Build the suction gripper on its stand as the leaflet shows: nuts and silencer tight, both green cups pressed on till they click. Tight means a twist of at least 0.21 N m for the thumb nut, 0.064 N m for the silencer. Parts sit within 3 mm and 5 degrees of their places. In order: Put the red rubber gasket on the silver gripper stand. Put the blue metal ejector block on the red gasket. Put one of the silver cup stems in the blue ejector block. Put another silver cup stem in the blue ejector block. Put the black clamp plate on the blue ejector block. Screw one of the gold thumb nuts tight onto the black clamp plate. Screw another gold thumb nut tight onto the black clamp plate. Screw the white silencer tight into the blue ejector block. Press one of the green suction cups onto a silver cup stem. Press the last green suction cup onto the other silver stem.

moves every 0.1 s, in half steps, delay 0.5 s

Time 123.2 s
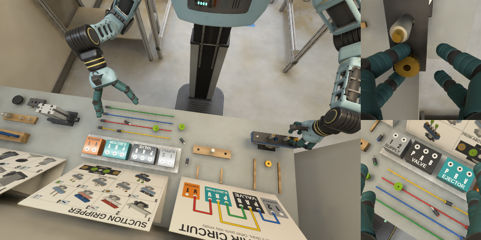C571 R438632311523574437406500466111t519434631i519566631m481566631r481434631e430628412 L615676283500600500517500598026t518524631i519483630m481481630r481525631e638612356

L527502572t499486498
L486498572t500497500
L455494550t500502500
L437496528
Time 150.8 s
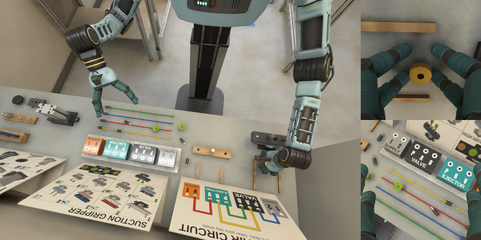C571 R438632310523574437406500465111t519434631i519566631m481566631r481434631e430628412 L588699263500600500517500599020t519518631i519482631m481480631r481520631e607621335

Li500496500m500502498r500498498
Lm500501499r500499499
Lm500500499r500500499
Lm500499500r500501500
Lm500498500
L499498502m500498501r500502501
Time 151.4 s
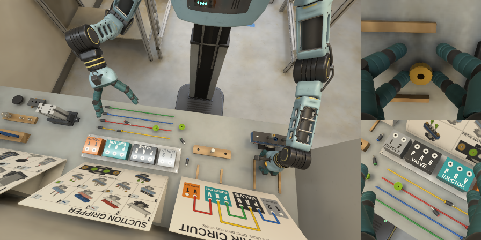C571 R438632310523574437406500465111t519434631i519566631m481566631r481434631e430628412 L588699263500600500517500599035t519526631i519475631m481479630r481521630e606621335

L495500502m500497501r500503501
L489500503m500497502r500503502
Lm500497501r500503501
hold
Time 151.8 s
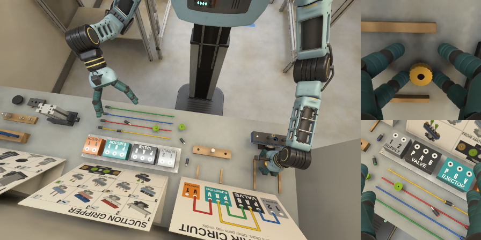C571 R438632310523574437406500465111t519434631i519566631m481566631r481434631e430628412 L588699263500600500517500599036t519526631i519474631m481478629r481522629e607621335

hold
hold
hold
L504498502
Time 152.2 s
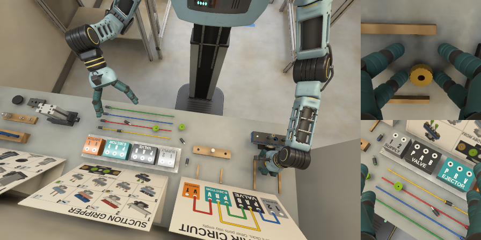C571 R438632310523574437406500465111t519434631i519566631m481566631r481434631e430628412 L587699263500600500517500599036t519526631i519474631m481475631r481525631e606621335

hold
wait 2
Lt500495500i500505500m500505500r500495500
hold
Lt500495500
